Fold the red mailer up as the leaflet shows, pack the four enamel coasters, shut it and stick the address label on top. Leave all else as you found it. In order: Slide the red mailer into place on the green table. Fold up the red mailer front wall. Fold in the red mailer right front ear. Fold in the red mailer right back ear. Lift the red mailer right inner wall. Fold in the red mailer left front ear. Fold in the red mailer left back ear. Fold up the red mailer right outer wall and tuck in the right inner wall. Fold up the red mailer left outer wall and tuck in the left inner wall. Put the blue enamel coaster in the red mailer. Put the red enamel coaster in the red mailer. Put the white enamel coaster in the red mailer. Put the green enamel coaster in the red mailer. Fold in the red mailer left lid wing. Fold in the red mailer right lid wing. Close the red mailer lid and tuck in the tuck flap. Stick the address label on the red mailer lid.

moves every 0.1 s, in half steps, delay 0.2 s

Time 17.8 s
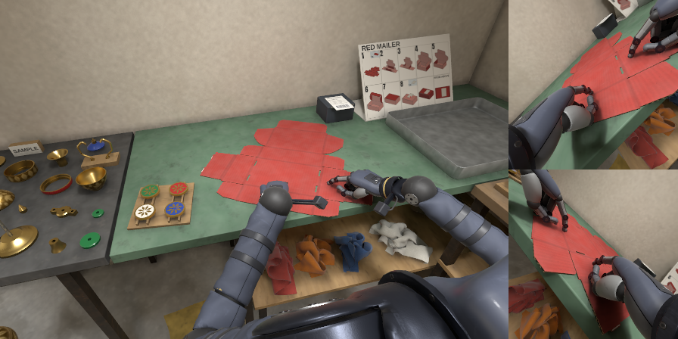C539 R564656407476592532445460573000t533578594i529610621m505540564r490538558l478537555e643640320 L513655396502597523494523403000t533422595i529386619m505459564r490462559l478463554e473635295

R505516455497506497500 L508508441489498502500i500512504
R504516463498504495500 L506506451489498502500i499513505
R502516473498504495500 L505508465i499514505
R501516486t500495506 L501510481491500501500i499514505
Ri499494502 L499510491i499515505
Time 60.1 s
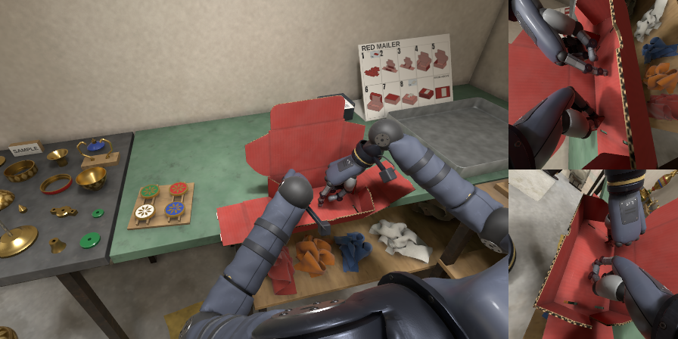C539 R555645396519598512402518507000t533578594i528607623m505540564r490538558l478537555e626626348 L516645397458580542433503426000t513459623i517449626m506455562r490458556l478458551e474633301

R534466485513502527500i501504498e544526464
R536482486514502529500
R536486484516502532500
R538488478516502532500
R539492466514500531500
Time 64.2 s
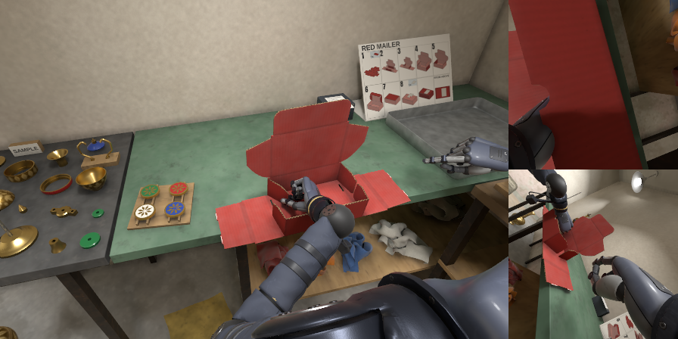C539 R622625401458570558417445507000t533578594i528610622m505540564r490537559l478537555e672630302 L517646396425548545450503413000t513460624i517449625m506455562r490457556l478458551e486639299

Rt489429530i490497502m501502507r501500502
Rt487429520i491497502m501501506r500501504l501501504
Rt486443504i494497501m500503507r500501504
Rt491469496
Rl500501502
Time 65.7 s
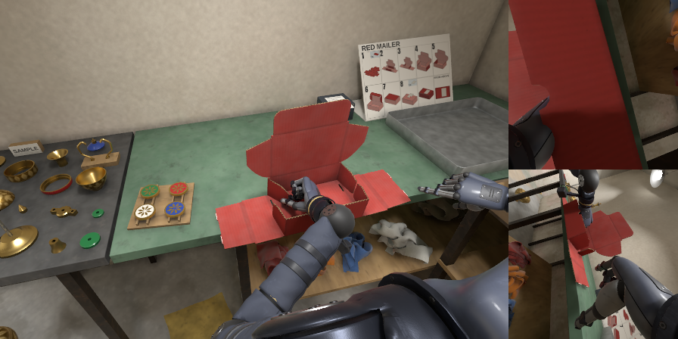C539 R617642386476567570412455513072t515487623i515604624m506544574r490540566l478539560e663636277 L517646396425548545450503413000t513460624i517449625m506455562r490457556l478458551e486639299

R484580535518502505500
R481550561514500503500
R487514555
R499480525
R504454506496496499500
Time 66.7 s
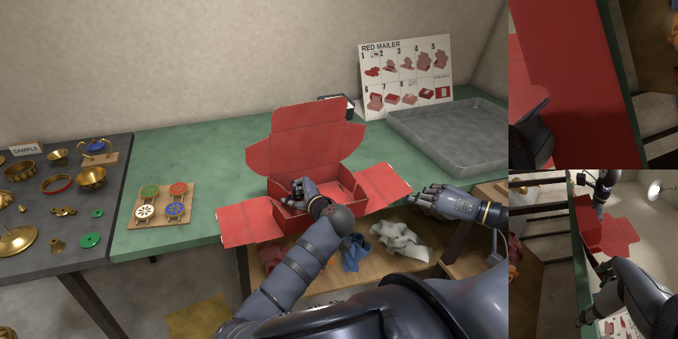C539 R610649395472558577412452503067t515490624i516600626m506544574r490540566l478539560e657640283 L517645397425548545450503413000t512460624i517449625m506455562r490457556l478458551e486639300

R435428511477472499500t501530497i501472499m500500497r500500497l501501497
R426438514473470498500t502527493i502474495m500500497r500500497
R420450518468470494500t499496499i498502497m500500503r499501503l500500502
R419458522464472488500t499486501i497514498l500499504e470466632
R423468526465474484500t499485502i497517499m500499504
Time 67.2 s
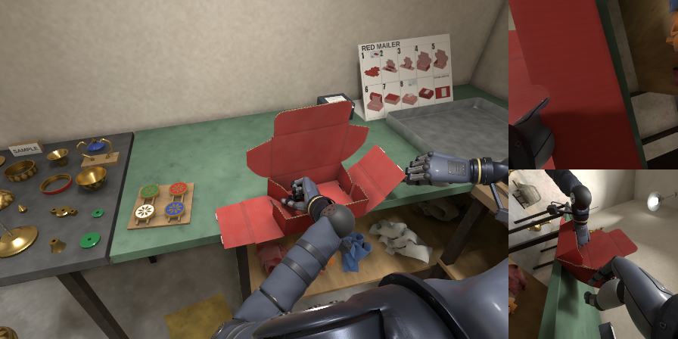C539 R595630396454571554413452488002t516535624i517560627m506544570r491540561l479540556e667633308 L517646396425548545450503413000t513460624i517449625m506455562r490457556l478458551e486639299

R428476526466476483500t500485501i498524499m500500501r500500502
R425500522469478481500t500491500i498528499
R428526526475482482500i498531499
R441548518483486489500i499529499 L513538499
R471548514493494502500i500518499
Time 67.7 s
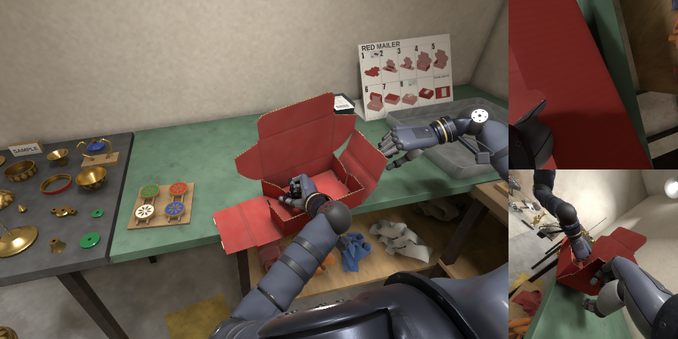C539 R580621402454587517412457482022t515518625i515565623m506544574r490540566l479539560e656622340 L515643397425549545450503413000t513461624i517449626m506455562r490457556l478458551e484638300

R493534506i500508500 L499520504
R489524502500502496500i500502501
R480520503499502487500i501495502
R479518505498504482500i501491503
R485520505499504480500i501489503
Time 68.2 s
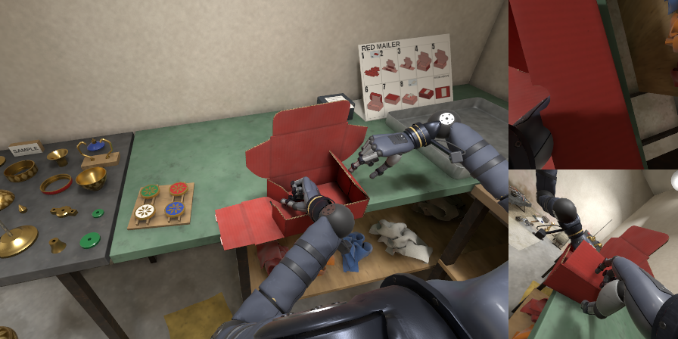C539 R571629403454588506413456479039t515515624i514595622m506544574r490540566l479539560e648623345 L517646396425549545450503414000t513460624i517449625m506455562r490457556l478458551e486639299

R492522505499504480500i500487502
R497524507498502482500i500486501
R503522508501502487500i500487500
R506520507501502492500i500489500
R508520507i500487500
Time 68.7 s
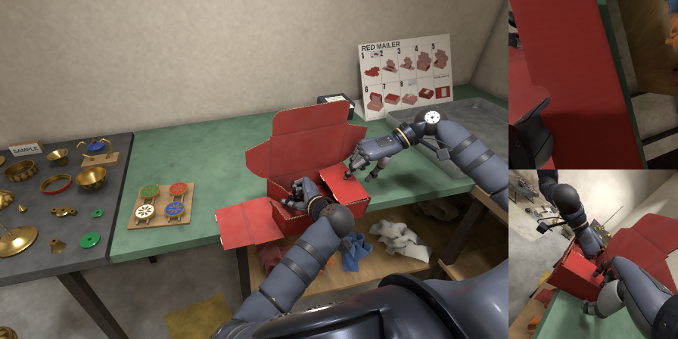C539 R568633403470595505406471481034t515515624i515585625m506544574r490540566l479539560e646620348 L517646396425549545450503414000t513460624i517449625m506455562r490457556l478458551e486639299

R498522506499500502500i501486500
R484528502496500509500i501484499
R475534499496500509500i502485499
R469538497497500507500i501490499
R471522497500502500500t500501500i501497500
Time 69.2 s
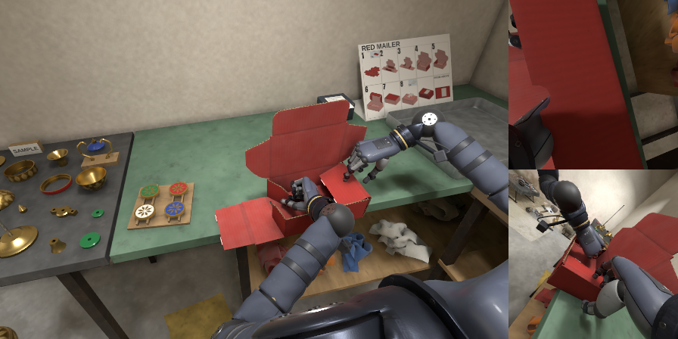C539 R566635403468595505407469481031t515516624i514578625m506544574r490540566l479539560e645621348 L517646396425549545450503414000t513460624i517449625m506455562r490457556l478458551e486639300

R480500501504502484500t500507499i500495499m500500499r500500499l500501499
R487500501505502472500i500497499m500500499r500500498l500501498
R494510504504504467500t500508499i500495499
R499518504505504465500i500496500r500500498
R499522504505504465500i500496500m500500499
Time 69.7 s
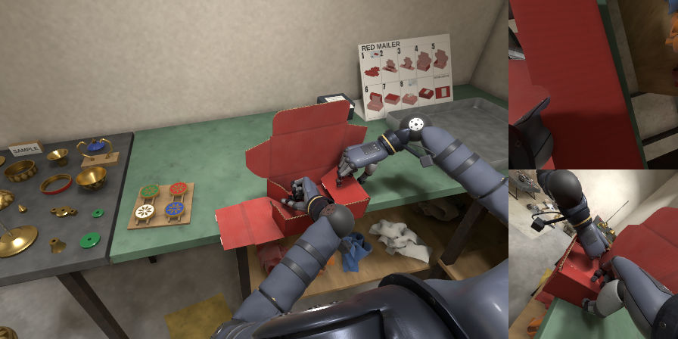C539 R560638402476597507404477482022t515520624i516570624m506544573r490540565l479539559e641621349 L517645396425549545449503414000t513460624i517449625m506455562r490457556l478458551e486639299

R497524503505504465500t501503500i501496500l500500499
R497526503506504468500t501503500i501495500
R494524504505504472500t500504500
R495524502503502475500t500505500i500495500m500500499r500500499l501500499
R497522503503502482500t501508499i500495499m500500498
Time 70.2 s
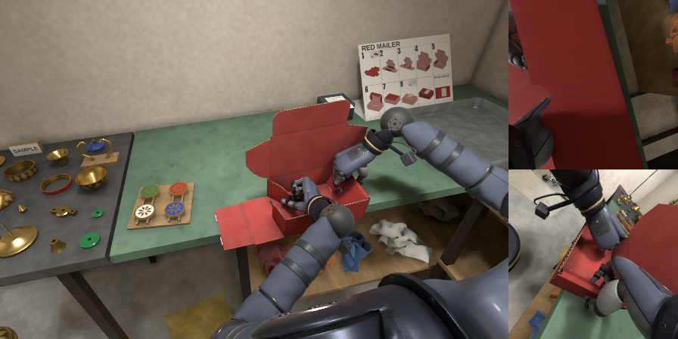C539 R560641402505599512401507485017t515524624i516567624m506544571r490540563l478540557e637616355 L517645396425549545450503414000t513460624i517449625m506455562r490457556l478458551e486639299

R499518504t501510498i500493498m500500497r500501497l501501498
R502514505t502512497i501493498r500501498
R506512507t502513497i501493498m500500499l500500499
R510510508t502514497i501491498
R512508507t502514497i501489498
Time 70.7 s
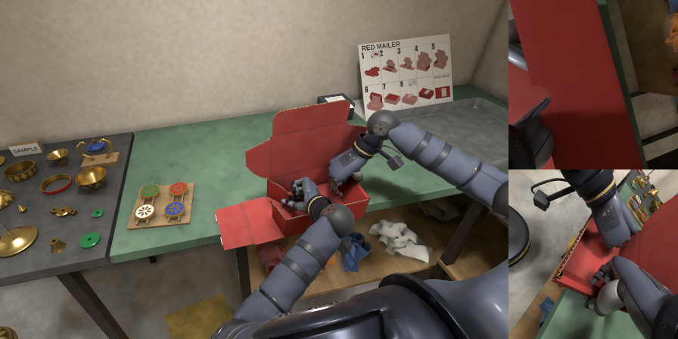C539 R560645402521597514404523487014t515524624i516563624m506544568r490541561l479540555e633614357 L517646396425549545450503414000t513460624i517449625m506455562r490457556l478458551e486639299

R514508508t502514497i501487497
R515508510498500499500t502514497i502485496
R513506510t502515496i502484495
R512502509t503516496i503482495
R510498508
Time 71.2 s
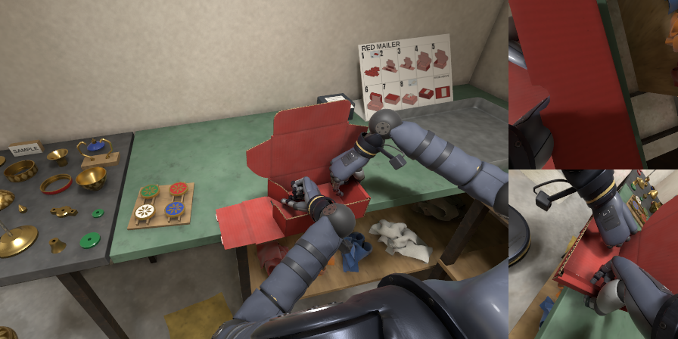C539 R561645402521597514404523486012t515527624i515565625m506544568r490542560l478540555e634614357 L517646396425549545450503413000t513460624i517449625m506455562r490457556l478458551e487639300

R510496508t503517495i503480494
R508496507t502518494i503478492m500500499l500500499
hold
Rt502520493i503476491r500500499
hold
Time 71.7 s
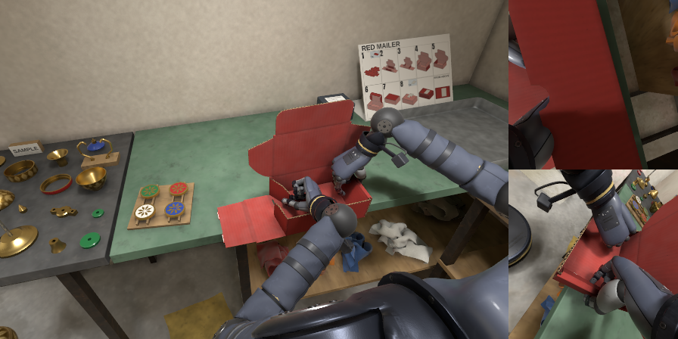C539 R562644402521597514404523486012t516528624i516565625m506544568r490542560l478540555e635614357 L518646396424548544451503413000t513461624i517449625m506455562r490457556l478458551e487639300

Rt502522492i503475490r500500499l501501499
Rt502523492i504475490m500501499
Rt503527490i505472488r500500499
hold
Rt503529489i504472488
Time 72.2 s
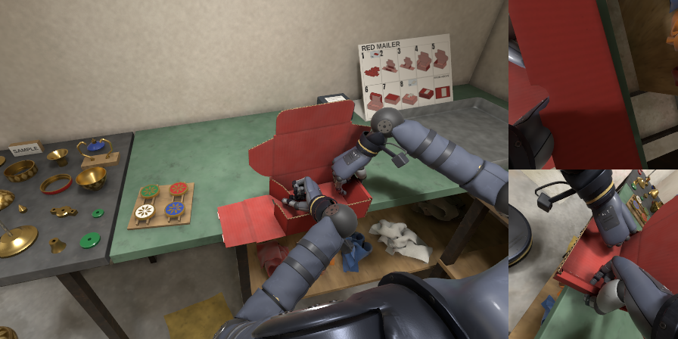C539 R562644402521597514404523486010t516529624i515563624m506544567r490542559l479540554e635614357 L518645396424548545451503413000t513461624i517449625m506455562r490457556l478458551e487639300

Rt503531488i504474488m500500499
Rt503532487i504475488r500499499l500500499
Rt504533485
Rt504534484
Rt504535483m500500499
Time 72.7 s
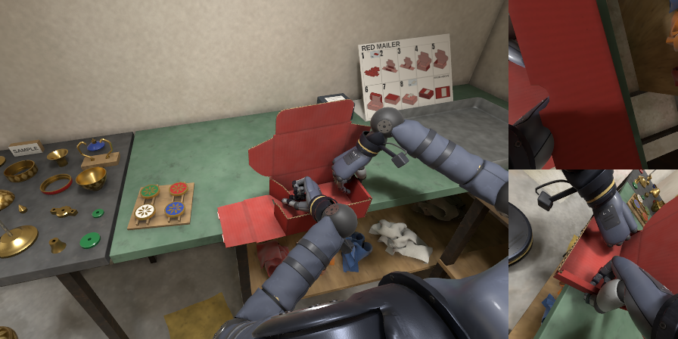C539 R563644402523596514404524486002t516531624i517551622m506544565r490544558l479541553e635613357 L518646396424548544451503413000t513461624i517449625m506455562r490457556l478458551e487639300

R502496505498502510500t504536482i504482490
R507494503497502518500t504537481i504481489
R511492504495502524500t505538480r500499499l500501499
R512488507495502528500t505539479i504480488m500500499
R512488509497502525500t505541478r500499499
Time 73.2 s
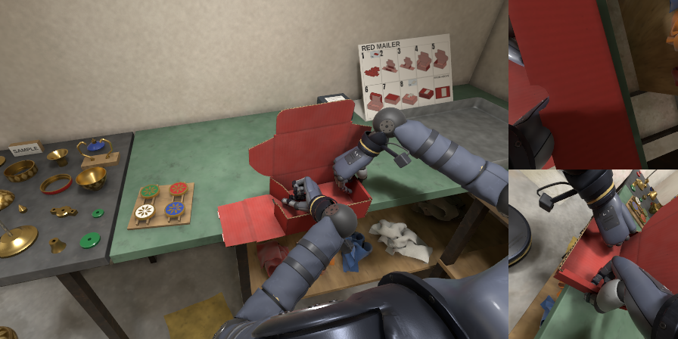C539 R563644402519597514403521486001t516531624i517549621m506545564r490545558l479541552e636614357 L518646396424548545451503413000t512461624i517449625m506455562r490457556l478458551e487639300

R509490510r500498499
R505490508498504512500t505541479m500500498r500498499
Rt505541478
Rt505542477i503483489r500499499
hold
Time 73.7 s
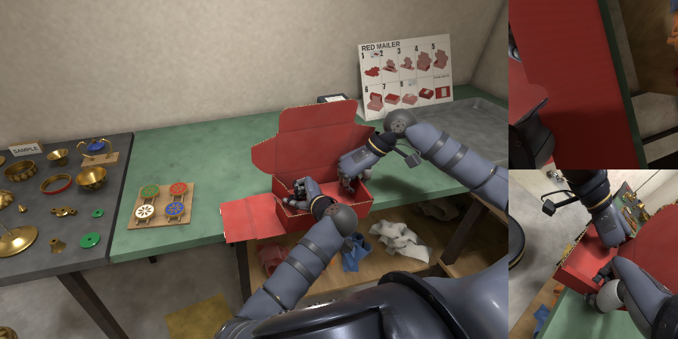C539 R564643402508599513402511484002t516529624i518547621m506546565r490546560l478542551e640616354 L518646397424548545451503413000t512460624i517449625m506455562r490457556l478458551e487639300

Rt505542478
R503496508499508504500
R502504507498514493500i503483490
R500512506499514487500t506543476
R499520504499510487500
R499526504499506491500t506540478r500498499
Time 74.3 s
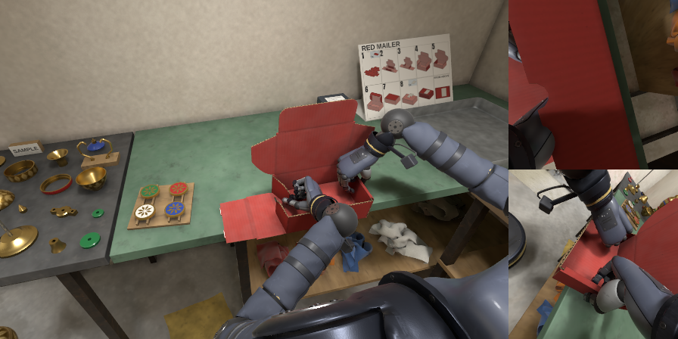C539 R564644402516598513402517489001t516531624i518548621m506546564r490546559l478542551e639616355 L518646397424548544451503413000t512460624i517449625m506455562r490457556l478458551e487639300

R499534502t506539479i504481489
R499542502t504538481i505476484
R502546501
R502550501 L489522502
R504554500
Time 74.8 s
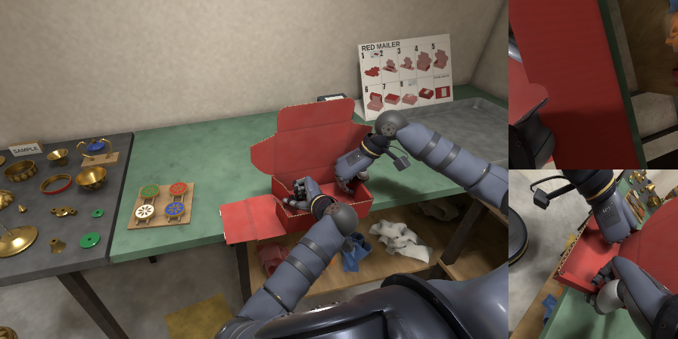C539 R564645402521597514403523492001t515530623i518547620m506545563r490545558l478542551e636615356 L518646396424549543451502413000t512460624i517449625m506455562r490457556l478458551e488639300

R506552500i505479487r500499499
hold
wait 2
R506526500496498499500
R507508498t505532488i503484491
R505500498496498499500t501511497i501494497
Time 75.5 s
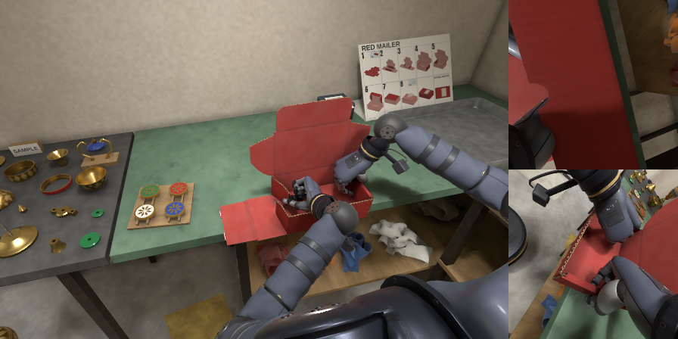C539 R564647402521597515403522492002t513529623i518546619m506545563r490544558l478542551e636616356 L518646396424550542452501412000t512460624i517449625m506455562r490457556l478458551e488639301

R503494499497500501500t500498500i500499499
R502486501496500509500t500497500i500501499
R503482503497498514500t500496500i500502500
R503486503498500510500t501496500i500503500
R504494506500502506500t501490500i498519504m500498503r500497503l500499501
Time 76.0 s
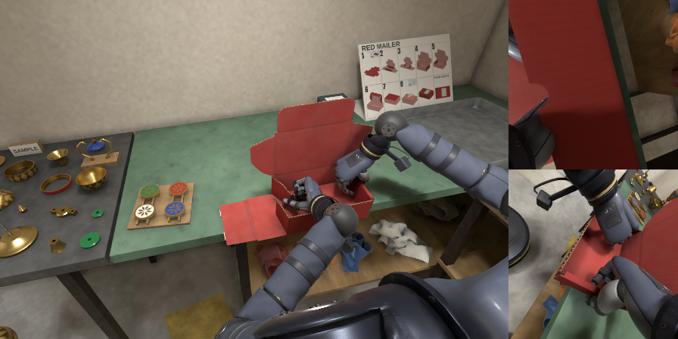C539 R564645401520597513403521490005t513527623i518549620m506545563r490545558l478542551e637615356 L518646396424548544451503413000t512461624i517449625m506455562r490457556l478458551e488639300

Rt502492501i498520505m500499504r500498504l500498505
Rt502495501i498518504m500499507r500496507l500499504
Rt501500501i499509502m500500506l500499503
Rm500500506r500498506l501498503
R500516504499500497500i499502500m500500504r500499507l501499504
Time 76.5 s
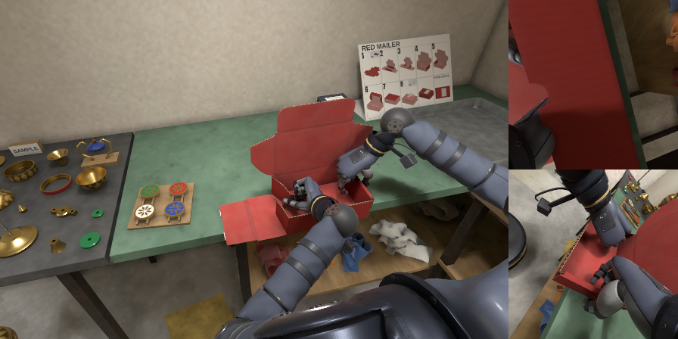C539 R564643401515598513402517489024t514518624i516569625m506544567r490543561l478540555e638615355 L518646396424548544451503413000t512461624i517449625m506455562r490457556l478458551e488639300

R499530502499502491500i500501500r500499507l501499503 Lt508461478i508538475
R497532503499504491500i500501500r501498506 Lt504480492i504520491
R499526504500502496500m500500501r500499502l500500501 Lt500501500i500499500
R499522502499500497500r500499503 Lt500501500i500498500
Lt501502500i500497500
